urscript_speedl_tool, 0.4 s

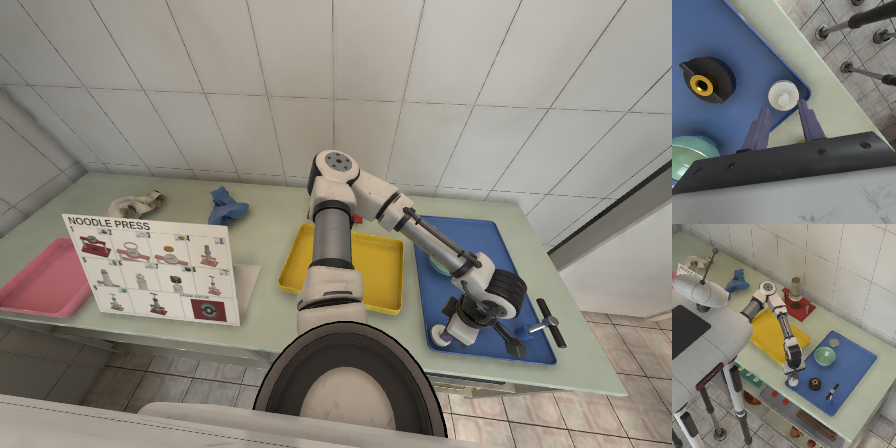R 282 598 156, 0 100 0, -63 0 -77, 38. Base. Camera 1471, 0 77 64, 100 0 0

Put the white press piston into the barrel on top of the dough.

speedl(in_tool([0.003, 0.000, 0.007, 0.00, 0.00, 0.00]), a=5)
rq_move(167)
set_base([0.000, 0.000, 0.000])
